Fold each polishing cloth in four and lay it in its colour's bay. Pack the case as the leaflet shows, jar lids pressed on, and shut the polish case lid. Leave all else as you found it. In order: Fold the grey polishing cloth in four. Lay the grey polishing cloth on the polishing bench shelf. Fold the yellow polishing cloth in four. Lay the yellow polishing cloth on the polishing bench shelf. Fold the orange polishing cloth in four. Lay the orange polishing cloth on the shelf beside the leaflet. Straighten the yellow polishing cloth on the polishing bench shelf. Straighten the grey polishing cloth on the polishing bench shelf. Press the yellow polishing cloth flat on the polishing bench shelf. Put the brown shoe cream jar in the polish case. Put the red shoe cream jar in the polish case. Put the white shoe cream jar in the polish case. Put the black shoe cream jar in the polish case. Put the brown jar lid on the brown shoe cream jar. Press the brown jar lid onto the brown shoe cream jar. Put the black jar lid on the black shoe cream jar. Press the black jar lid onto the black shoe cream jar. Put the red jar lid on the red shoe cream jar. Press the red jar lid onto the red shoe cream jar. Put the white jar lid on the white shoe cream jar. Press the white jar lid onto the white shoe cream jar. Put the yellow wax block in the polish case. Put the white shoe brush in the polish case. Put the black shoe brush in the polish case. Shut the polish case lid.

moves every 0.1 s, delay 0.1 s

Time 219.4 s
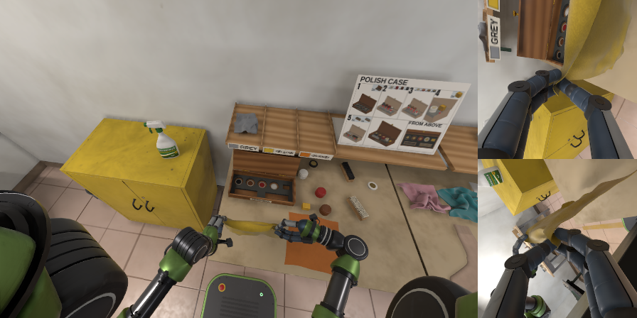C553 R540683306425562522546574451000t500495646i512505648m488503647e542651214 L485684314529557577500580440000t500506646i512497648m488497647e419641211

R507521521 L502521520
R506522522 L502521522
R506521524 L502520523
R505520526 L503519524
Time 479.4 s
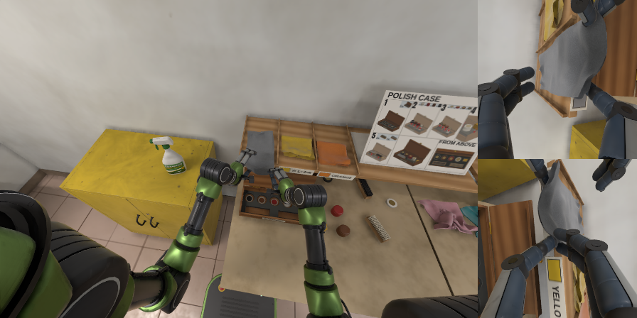C553 R534666358469534589506407537000t500491647i512503648m488504647e556657233 L512661369557534575494592462060t500539645i512462647m488461647e449657261

L499506495t500495500i500505500m500505500
L500506495t500495500i500505500m500505500
L500506495t500495500i500505500m500505500
L499506494t500495500i500505500m500505500
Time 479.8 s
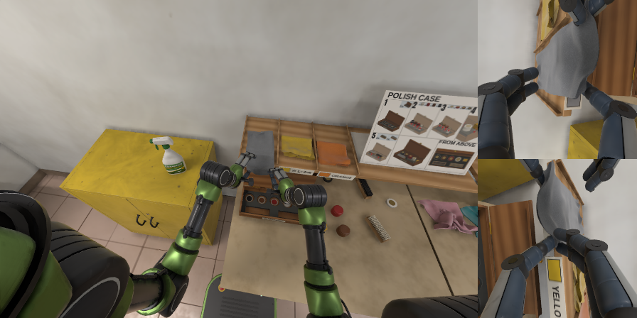C553 R534666358469534589505407537000t500491647i512503648m488504647e556657233 L512663368557534575494592462049t500533646i512467647m488467647e448657259

L499506494t500495500i500505500m500505500
L499506494t500495500i500505500m500505500
L499505495t500495500i500505500m500505500
L500504496t500495500i500505500m500506500
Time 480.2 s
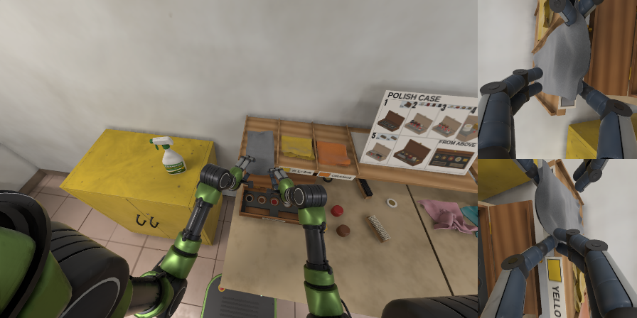C553 R534666358469534589506407537000t500491647i512503648m488504647e556657233 L511665366557534575494592462038t500528646i512473647m488472647e447657257

Lt500495500i500505500m500505500
L500501498t500495500i500505500m500505500
Lt500495500i500505500m500505500
Lt500495500i500505500m500505500
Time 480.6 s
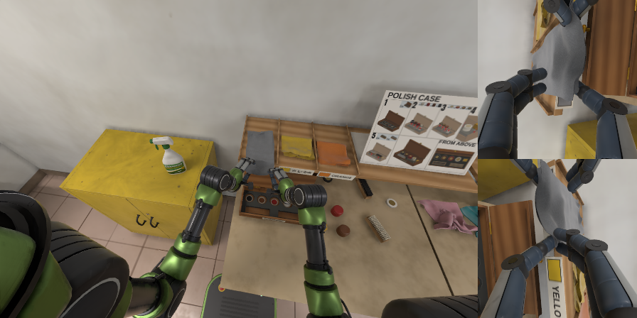C553 R534666358469534589506407537000t500491647i512503648m488504647e556657233 L512666366557534575494592462026t500522646i512478647m488478647e447657256

Lt500495500i500505500m500505500
Lt500495500i500505500m500506500
Lt500495500i500505500m500506500
Lt500495500i500505500m500506500
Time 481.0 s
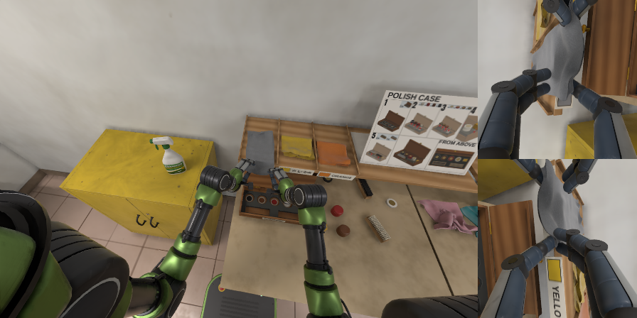C553 R534666358469534589506407537000t500491647i512503648m488504647e556657233 L512666366557534575494592462016t500517646i512483647m488483647e447657256

Lt500495500i500505500m500506500
Lt500495500i500505500m500506500
Lt500495500i500505500m500506500
Lt500495500i500505500m500506500
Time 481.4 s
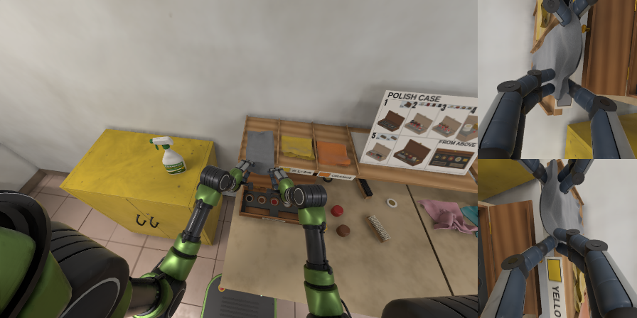C553 R534666358469534589506407537000t500491647i512503648m488504647e556657233 L511666366557534575494592462004t500511646i512489647m488490647e447657256

Lt500495500i500505500m500506500
Lt500495500i500505500m500506500
Lt500494500i500506500m500506499
Lt500496499i500506499
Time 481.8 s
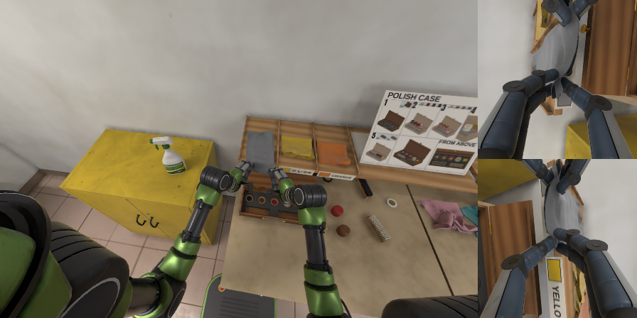C553 R534666358469534589506407537000t500491647i512503648m488504647e556657233 L511666366557534575494592462000t500507647i512494647m488494648e447657256

Lt500494497i500504498m500507497
Lt500489495i500508496m500511495
Lt500485493i500510495m500513494
Lm500513494
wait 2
R499497498 L499497498
R499494496 L499494496
R498490494 L498491493
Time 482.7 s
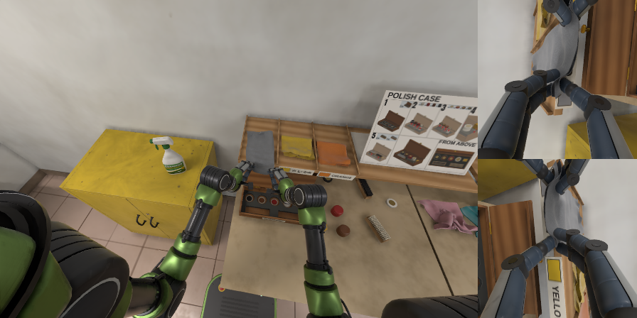C553 R534665358469534589506407537000t500491647i512503648m488504647e556657233 L511666366557534575494592462000t500507647i512495647m488494648e447657256

R498487492 L498488491
R498484491 L497486490
R498483490 L497485490
R497483490 L497485490
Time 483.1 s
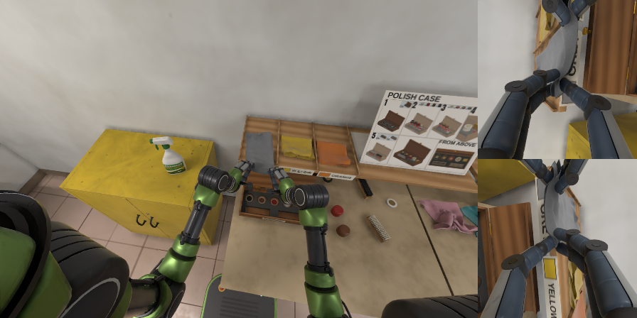C553 R533661356469534589506407537000t500491647i512503648m488504647e556657233 L511662363557534575494592462000t500507647i512495647m488494648e446657255

R497483490 L497485489
R497483491 L498484490
R498482491 L498484490501501500500
R498482491501499501500 L498483490
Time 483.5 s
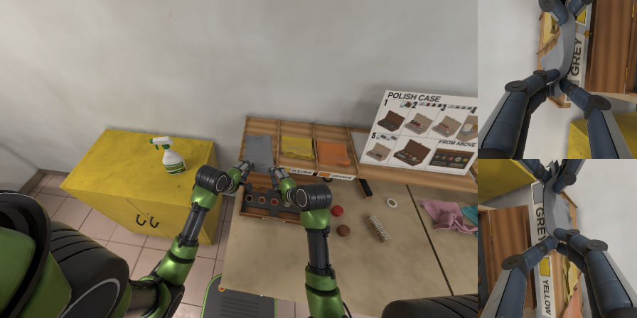C553 R533656353469534589506407537000t500491647i512503648m488504647e556657232 L510657360557534574494592462000t500507647i512495647m488494648e446657254

R498482492 L498484490
R498483492 L498484490501500500500
R499482492502500500500 L499484490
R499482493 L499484490502500499500
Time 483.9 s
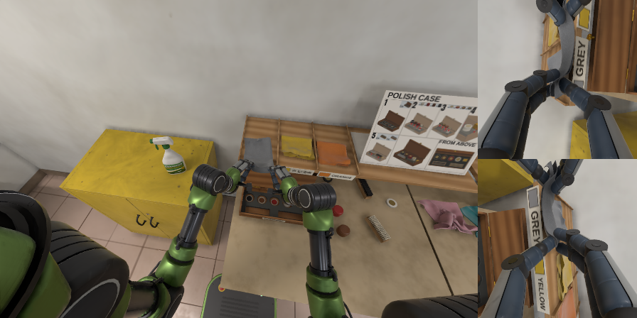C553 R532651351468533589506407537000t500491647i512503648m488504647e556657232 L509652358558534575494593463000t500507647i512495647m488494648e446657253

R499482493 L499484491
R499482493502500500500 L499484490
R499481493 L499484490502500500500
R499482493 L499483491
